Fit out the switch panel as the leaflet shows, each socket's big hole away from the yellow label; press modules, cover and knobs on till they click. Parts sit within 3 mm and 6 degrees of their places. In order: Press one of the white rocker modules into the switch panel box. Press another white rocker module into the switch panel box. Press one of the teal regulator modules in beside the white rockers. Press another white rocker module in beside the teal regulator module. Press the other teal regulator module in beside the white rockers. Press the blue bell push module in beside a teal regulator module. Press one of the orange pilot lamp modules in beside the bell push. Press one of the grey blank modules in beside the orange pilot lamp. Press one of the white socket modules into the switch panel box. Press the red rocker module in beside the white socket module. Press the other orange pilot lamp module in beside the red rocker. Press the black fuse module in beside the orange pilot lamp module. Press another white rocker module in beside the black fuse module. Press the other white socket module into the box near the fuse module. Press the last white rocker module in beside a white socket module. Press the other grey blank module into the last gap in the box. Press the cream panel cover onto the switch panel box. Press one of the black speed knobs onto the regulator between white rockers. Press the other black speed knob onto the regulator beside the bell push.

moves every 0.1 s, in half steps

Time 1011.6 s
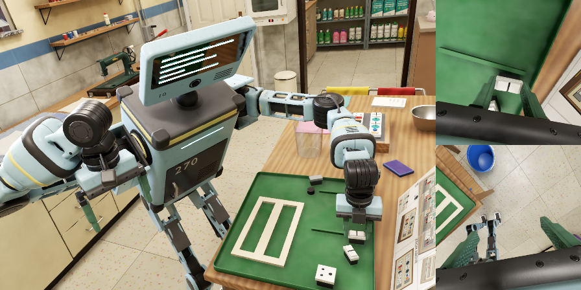C529 R431609384500600501422500437110e363590392 L570681419500600501595501468044e573618496

L504424508e506456508
L507414522
L520424553500502500500
L531448581
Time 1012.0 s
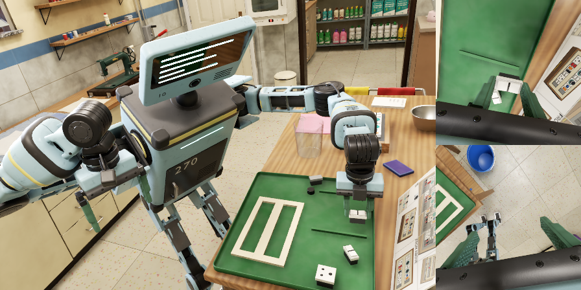C529 R431609384500600501422500437110e363590392 L572665425500600500595500468044e576609502

L538472598500502502500
L540488604e534492601
L540498608502502500500
L538500608502502500500
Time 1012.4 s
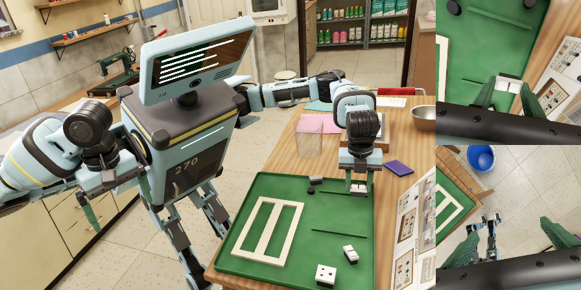C529 R431609384500600501422500437110e363590392 L580661447500600500594500467044e583607524

L538500608
L540500606500502500500
L540500606
L540500606502502500500e492504602
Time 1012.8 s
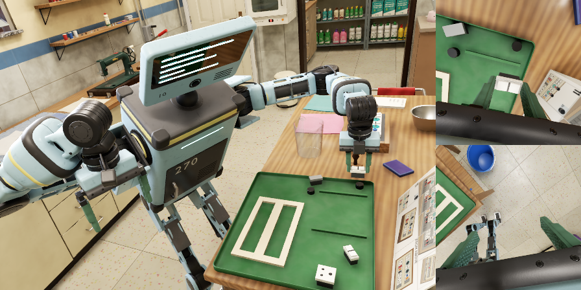C529 R431609384500600501422500437110e363590392 L588661470500600500594500465044e585610547

L540500606e486502598
L540500606500502502500
L540500608500502500500
L540498608502502500500
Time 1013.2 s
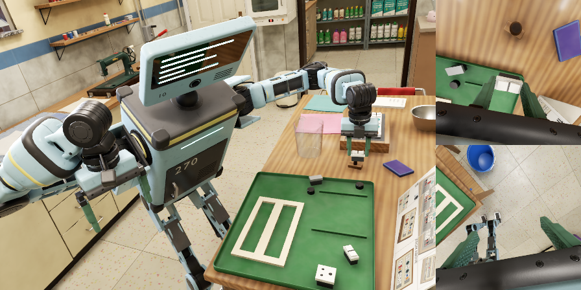C529 R431609384500600501422500437110e363590392 L597661493499600499593500464044e580612568

L540500606502502500500
L540500604
L540500606502502500500
L542500608
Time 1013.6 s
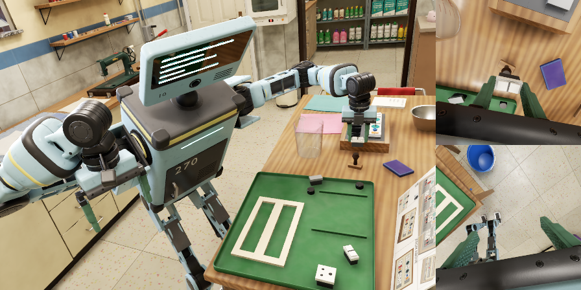C529 R431609384500600501422500437110e363590392 L605661515499600500593501462044e572615584

L542498608500502500500
L540498606
L540500606502502498500e464514543
Re502504498 L540500606e467516537
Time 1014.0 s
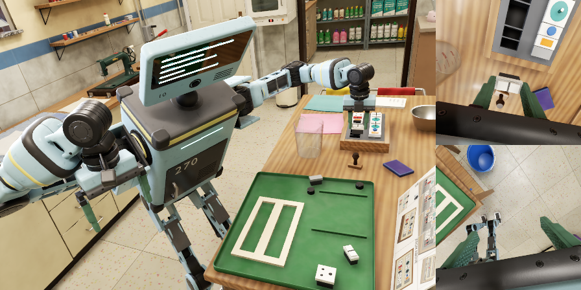C529 R431609384500600501422500437110e363590392 L614661538499600500592501461044e564617596

L540504606502502500500e469512531
L540508604500502500500e473506525
L534518593e479506519
L529522579e483506515
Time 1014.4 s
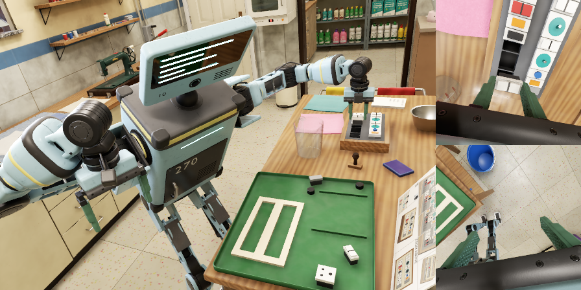C529 R431609384500600501422500437110e363590392 L622663560499600499592501460044e558619601

L522524561502502500500
L516520543
L511514526
L505510514
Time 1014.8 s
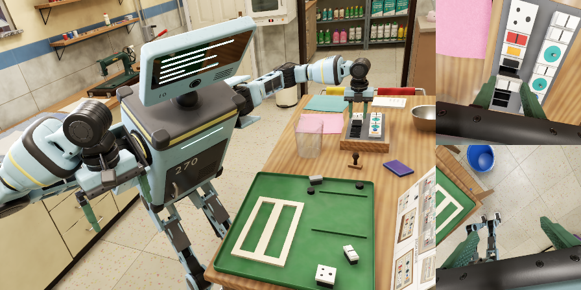C529 R431609384500600501422500437110e363590392 L625667570498600500591501459044e556619602

L502504506
hold
hold
hold
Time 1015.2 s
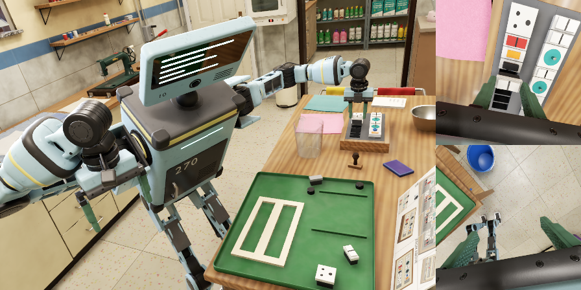C529 R431609384500600501422500437110e363590392 L626668571498600500591501459044e556619603

L500510500
L498520500
L498520502
L498514500
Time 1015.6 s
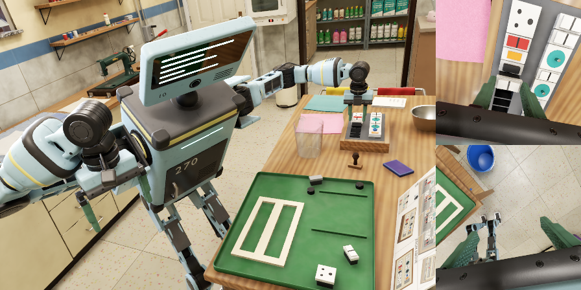C529 R431609384500600501422500437110e363590392 L625671571499600500591501459044e556619603

L500514500
L500516500
L500520500
L500524500
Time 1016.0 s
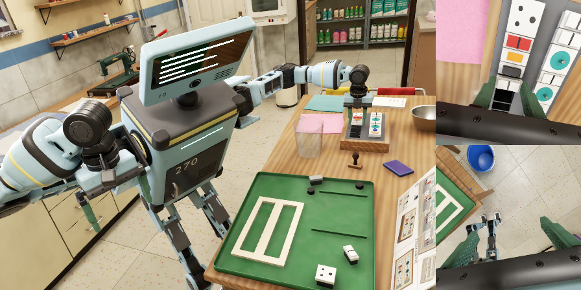C529 R431609384500600501422500437110e363590392 L625675571499600500591501459044e556619603

L500526500
L500524500
L500524500
L500522500
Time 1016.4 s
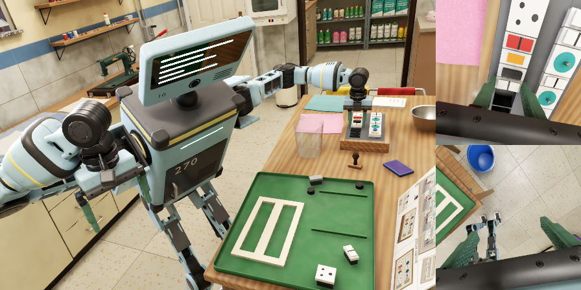C529 R430609384500600501422500437110e363590392 L625677571499600500591501459044e556619603

L500510500
L500500500
L500498500500500500500
hold
hold
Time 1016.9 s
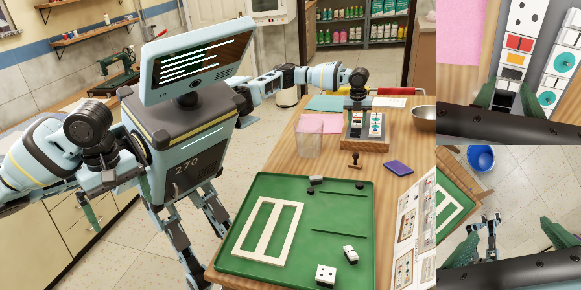C529 R431609384500600501422500437110e363590392 L625677571499600500591501459044e556619603

L500498500500500500515
L500498500500500500514
hold
hold
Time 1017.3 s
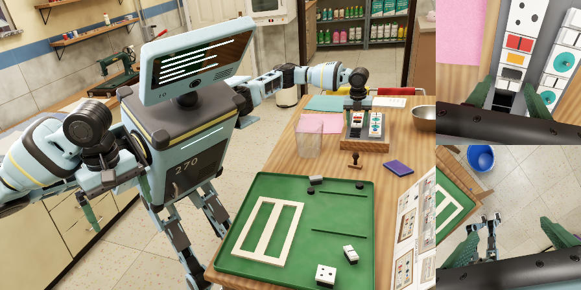C529 R431609384500600501422500437110e363590392 L625677571499600500591501459058e556619603

L500488498
L498466498e500506498
L491454480
L476456449
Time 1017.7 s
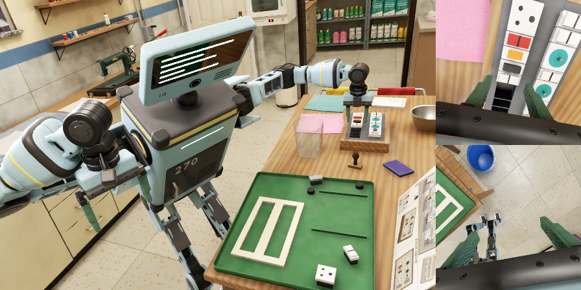C529 R431609384500600501422500437110e363590392 L625671570499600500591501459058e556620603

L463468422
L456482406
L454494402
L452500402498500500500
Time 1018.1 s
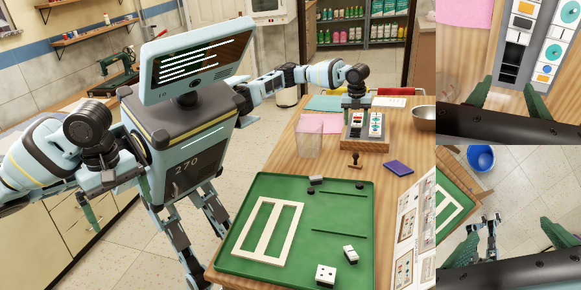C529 R431609384499600501422500437110e363590392 L616666551499600501591501459058e558618601

L452500400e523498475
L452500400e529498469
L452500400e536494461
L452502402
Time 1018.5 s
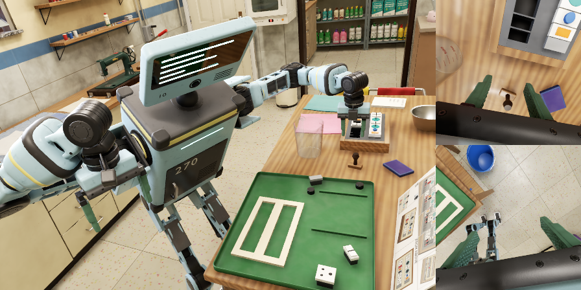C529 R431609384499600501422500437110e363590392 L606666530500600500591500459058e564617595

L452502402
L452500402
L452500402498502500500
L452500400
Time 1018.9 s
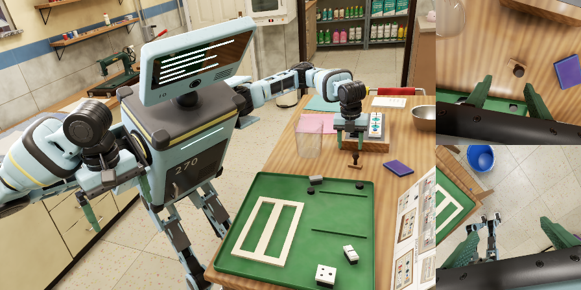C529 R431609384499600501422500437110e363590392 L595667509500600500591500459058e573615582

Re500498500 L454500400e539482422
L454502402e535482419
L454500402e532484413
L452502402e528486407
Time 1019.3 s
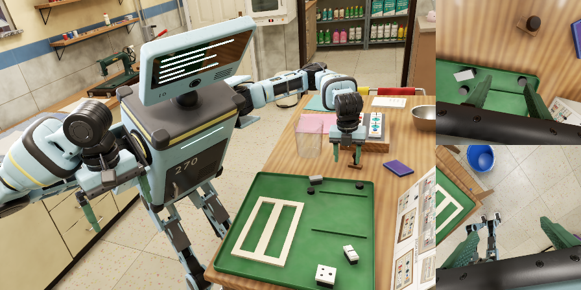C529 R431609384499600501422500437110e363590392 L585667487500600500591500459058e581612564

L452500400e522484405
L452500402
L452500402
L452500402
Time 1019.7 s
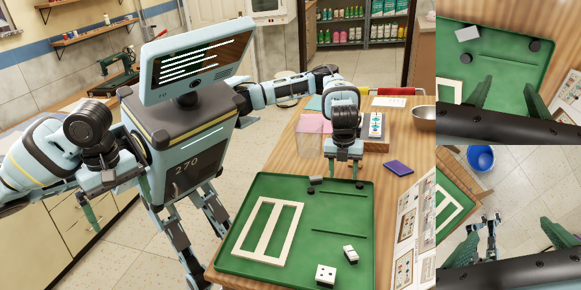C529 R431609384499600501422500437110e363590392 L575667466500600501591500459058e585609542

L452500402
L452500402e488494399
L454500402e480494397
L454500402e474496401
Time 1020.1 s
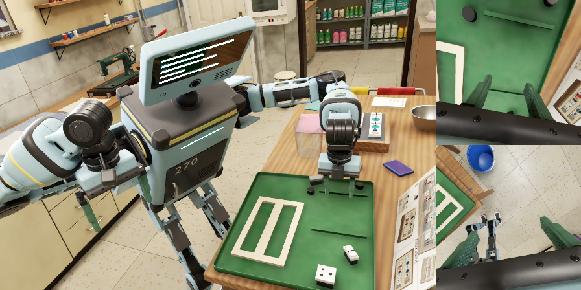C529 R431609384500600501422500437110e363590392 L565667445500600501591500459058e582608520

L452502402e466500399
L452500402e460498404
L454500400e452496406
L454500402
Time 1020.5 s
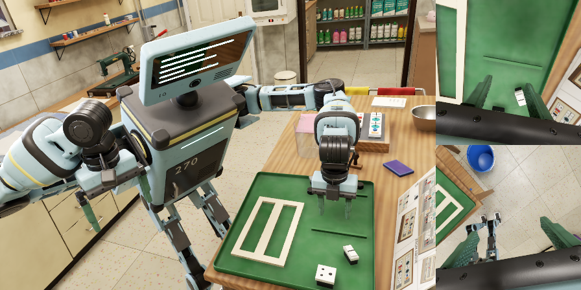C529 R431609384500600501422500437110e363590392 L555667424500600501591500459058e573608498

L454504402
L454510402
L458520410
L463526422
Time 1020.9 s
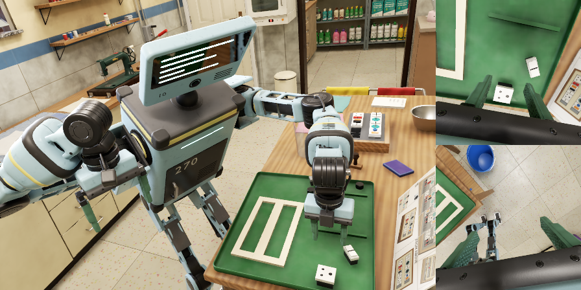C529 R431609384499600501422500437110e363590392 L545669403500600501591500459058e558611478

L473528437
L480526453498502498500
L487520469
L493512482
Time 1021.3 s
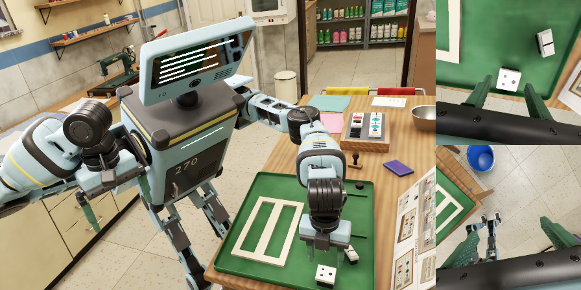C529 R431609384500600501422500437110e363590392 L540674392501600501591500458058e546615469

L498506490
hold
hold
L500500500
hold
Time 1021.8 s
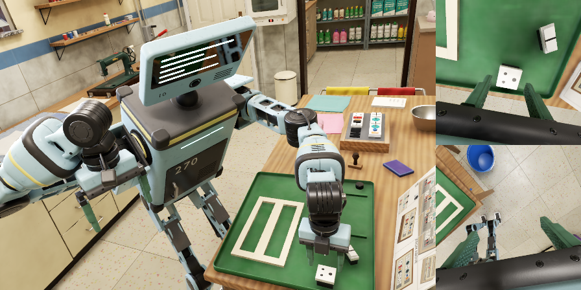C529 R431609384500600501422500437110e363590392 L539675391501600500591499458058e544616468

L500508500
L502524498502498500500
L502532498
L500532498
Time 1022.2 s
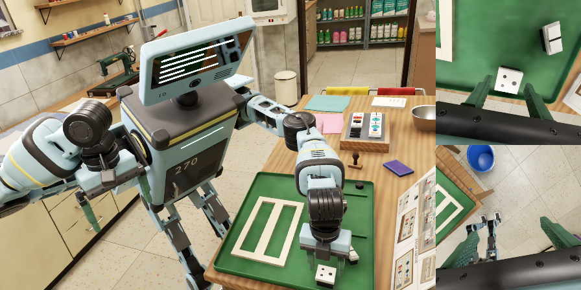C529 R431609384500600501422500437110e363590392 L540680391501600501591500459058e543618467

L500524500
L500516500500500502500
L500508500
L500504500500500500500
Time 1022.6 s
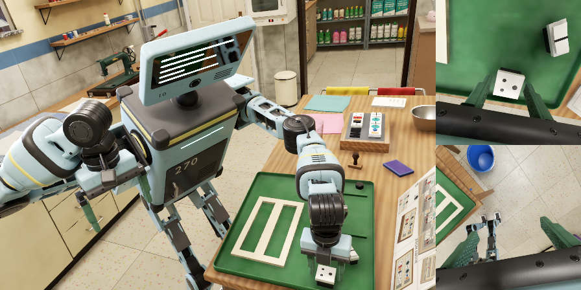C529 R431609384500600501422500437110e363590392 L540683391500600501591501459058e542621467

hold
L500500500500500500460
L500500500500500500460e500492500
L500500500500500500460
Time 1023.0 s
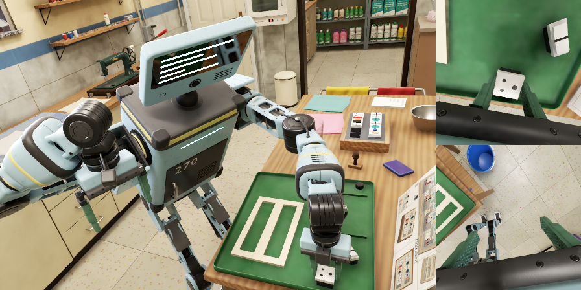C529 R431609384500600501422500437110e363590392 L540683391500600501591500459044e542620467

L500500500500500500490
L500500500500500500490
L500500500500500500490
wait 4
L500476500
L500452500
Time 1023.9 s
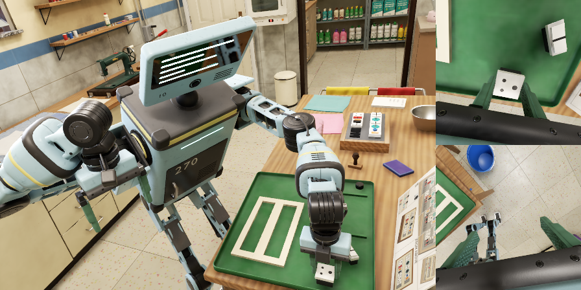C529 R431609384500600501422500437110e363590392 L540680391500600501591500459044e543619467

L504426506
L509416520
L524424547e562452545
L535446573e583460565
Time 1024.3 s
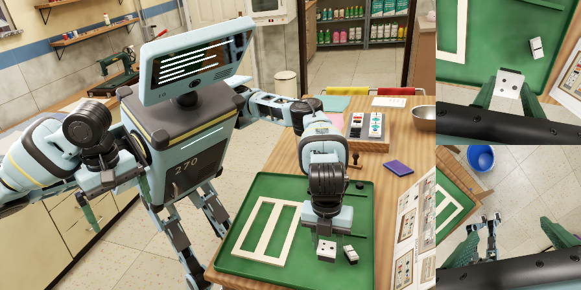C529 R431609384500600501422500437110e363590392 L543664398501600501591500459044e550610472

L544470592e591472582
L546486598
L548496600
L548500600
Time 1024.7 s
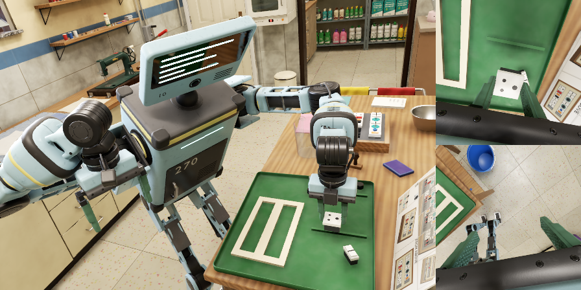C529 R431609384500600501422500437110e363590392 L553661418501600500591500458044e568606491

L548500600500500502500e560500598
L548502600e552496602
L548502600e542496600
L548502602
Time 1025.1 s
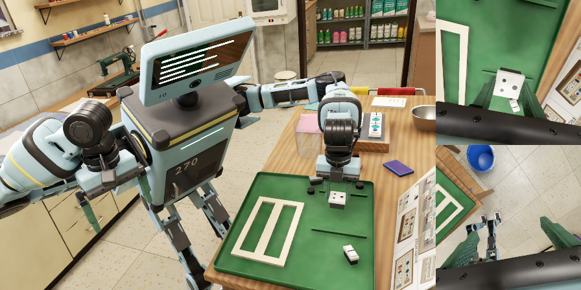C529 R431609384500600501422500437110e363590392 L563661440500600500591500458044e580606512

L548498600
L548502600
L548500598
L548500598e508504602
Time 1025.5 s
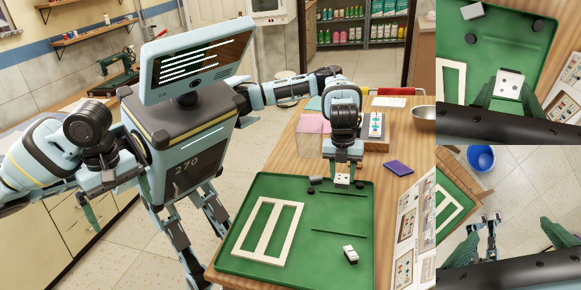C529 R431609384500600501422500437110e363590392 L573661461500600500591500458044e585608535

L546500598e498504602
L546498600e492508602
L548498600
L548500598
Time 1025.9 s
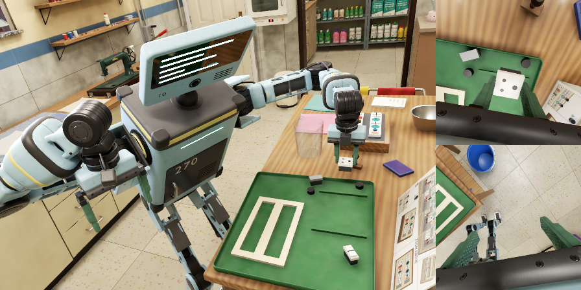C529 R431609384500600501422500437110e363590392 L583661483499600500591500458044e583609557

L548500598
L548500598
L548500600
L548500598
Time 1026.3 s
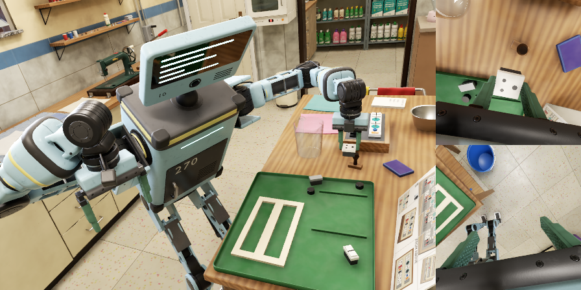C529 R431609384500600501422500437110e363590392 L594661504499600499591501458044e576613576

L548498598
L548498600
L548498600
L548500600502498500500e462514549
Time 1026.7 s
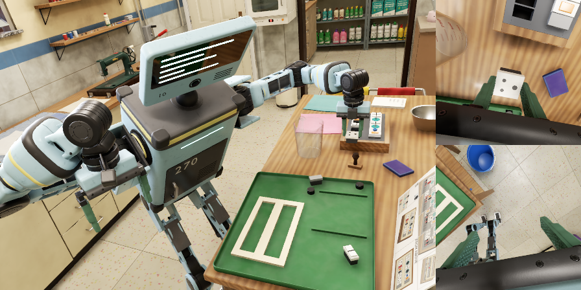C529 R431609384500600501422500437110e363590392 L604660525499600499591501458044e568616591

L548500598e466516541
Re498496502 L548500598e469516535
L548502598
L546510596
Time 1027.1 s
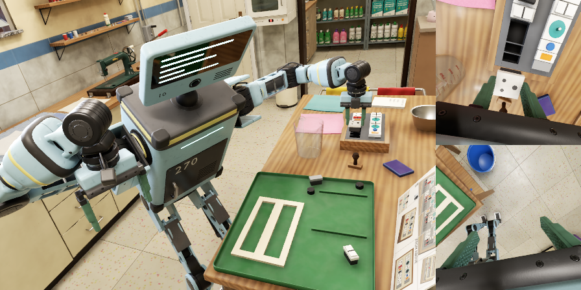C529 R431609384500600501422500437110e363590392 L614661546498600499591501459044e560619599

L541520588
L535522573
L528522555
L520520539
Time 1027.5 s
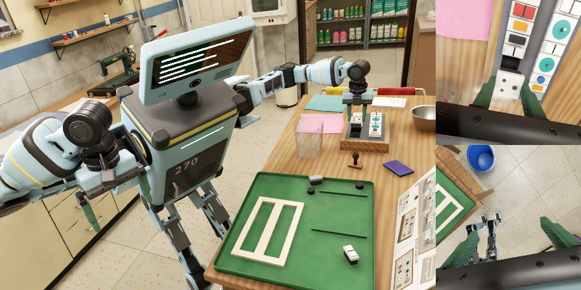C529 R431609384500600501422500437110e363590392 L621666561498600499591501459044e557619602

L513514525
L507508514
hold
L500502502
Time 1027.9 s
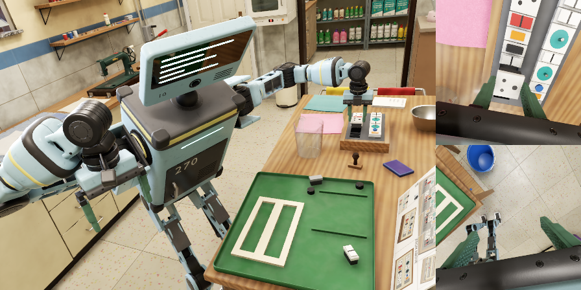C529 R431609384500600501422500437110e363590392 L622668564499600499591501459044e556619602

hold
hold
L498514500e500506498
L498526500500502500500e498506502
L498524500e496506502
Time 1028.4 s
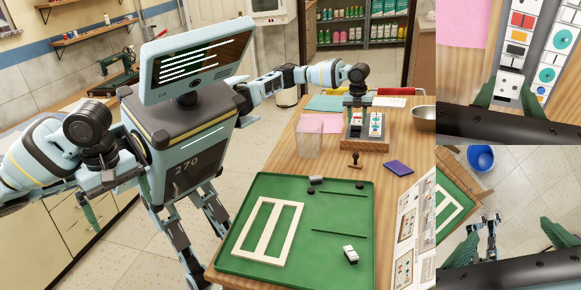C529 R431609384500600501422500437110e363590392 L622670564499600499591501459044e556620603

L498516500
L500512500
L500516500
L500520500
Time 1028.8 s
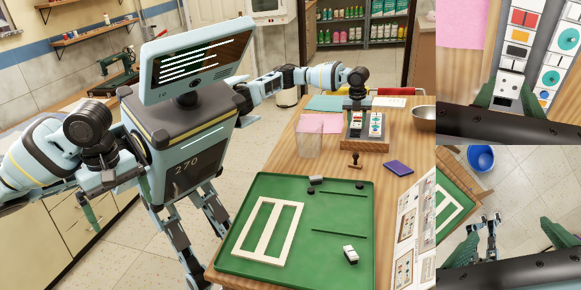C529 R431609384500600501422500437110e363590392 L622674564499600499591501458044e556620603

L500524500
L500524500
L500522500
L500518500
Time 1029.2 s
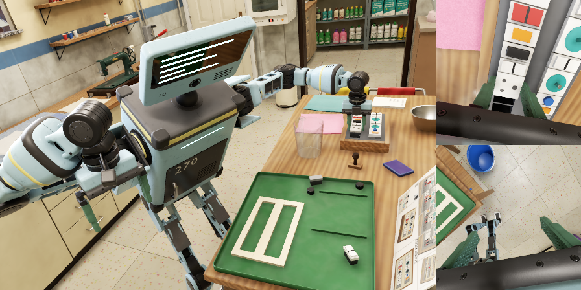C529 R431609384500600501422500437110e363590392 L622678564499600499591501458044e556620603

L500518500
L500508502
L500498502
L500496502
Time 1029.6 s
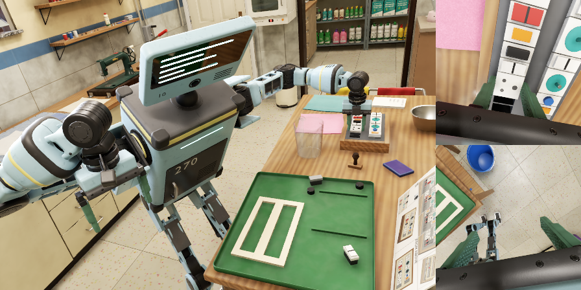C529 R431609384500600501422500437110e363590392 L622678564499600499591501458044e556620603

L500496500
hold
hold
L500496500500500500514
hold
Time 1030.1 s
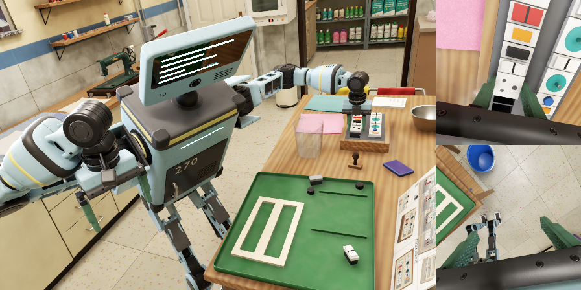C529 R431609384500600501422500437110e363590392 L622678564499600499591500458051e556620603

hold
hold
L500498500
L500478500
L496456492500502500500
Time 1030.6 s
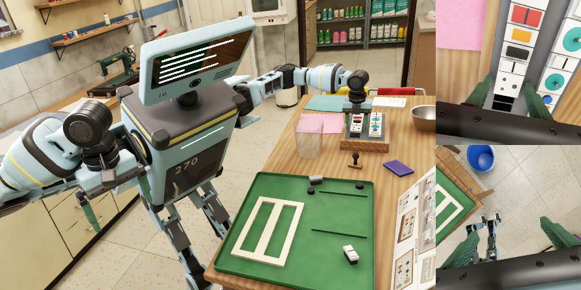C529 R431609384500600501422500437110e363590392 L622676564499600499591500458058e556620603

L485450463500508500500
L475456433500514502500e517498485
L466472409502518502500e523500479
L460488398500520500500
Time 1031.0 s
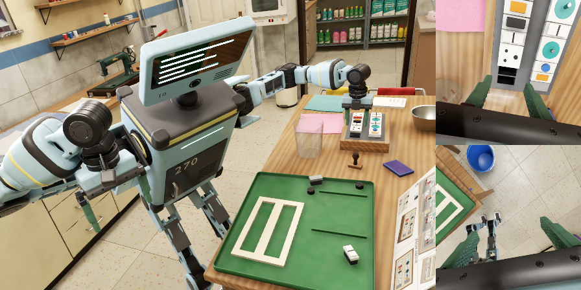C529 R431609384499600501422500437110e363590392 L617667551499600500587501450058e559619600

L458498394500520500500
L458500392500518500500
L458502392500518500500
L456502394498518500500
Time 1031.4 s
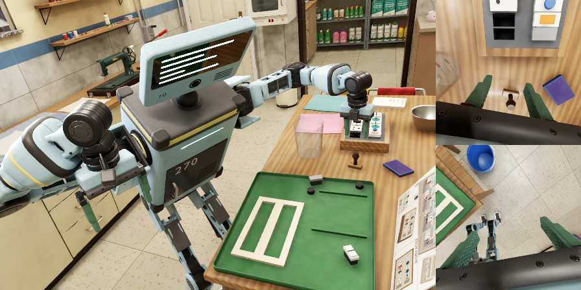C529 R431609384500600501422500437110e363590392 L608666528500600501579501438058e566617592

L458500394498520502500
L458500394500520502500
L458502394500520500500e545486428
L458502392498518500500e541482424
